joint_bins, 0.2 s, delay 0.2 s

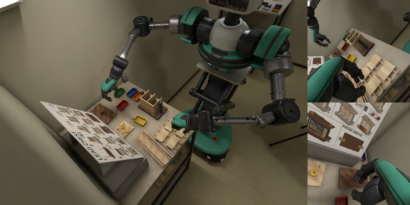R joints 94 63 -91 93 -122 66 -120, 599 -353 959, 0 0 -100, 93 -38 -1, 20, tips 14 29 124, 24 64 125, 6 65 126, -10 41 66, -22 39 60. L joints 71 35 -56 84 96 -83 -61, 520 79 965, 9 -1 -100, 21 98 0, 13, tips 15 -33 124, 24 -61 125, 7 -61 125, -10 -40 66, -21 -39 60. Torso joints 259. Base. Camera 862 297 1672, -41 -48 -78, -67 74 -9

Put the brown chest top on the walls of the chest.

124 116 128 98 130 123 125 53 128 128 128 128 128 128 128 128 128 128 128 128 128 128 128 128 128 128 128 128 128 128 35 128 128 128 128 128 128 128 128 128 128 128 128 128 128 128 128 128 128 128
